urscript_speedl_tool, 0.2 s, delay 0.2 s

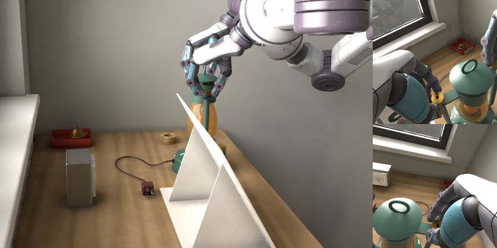R 52 335 1515, -4 96 -28, -99 0 13, 15, tips 21 40 153, 33 71 153, 9 79 155. L 70 337 1355, 0 97 26, 100 1 -3, 14, tips 22 -42 152, 34 -83 155, 9 -71 153. Base. Camera 598, 1 30 95, 100 -3 0

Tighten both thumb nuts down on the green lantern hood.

speedl(in_tool([0.000, 0.003, 0.000, -0.36, 0.00, 1.14]), a=5) # right
rq_move(254) # right
set_thumb([0.000, 0.000, 0.000]) # right
set_index([0.000, 0.000, 0.000]) # right
set_middle([0.002, -0.008, -0.001]) # right
speedl(in_tool([-0.003, -0.004, 0.001, -0.19, 0.00, 0.68]), a=5) # left
rq_move(254) # left
set_thumb([0.000, 0.000, 0.000]) # left
set_index([0.000, 0.008, -0.002]) # left
set_middle([0.000, 0.000, 0.000]) # left
set_base([0.000, 0.000, 0.00])
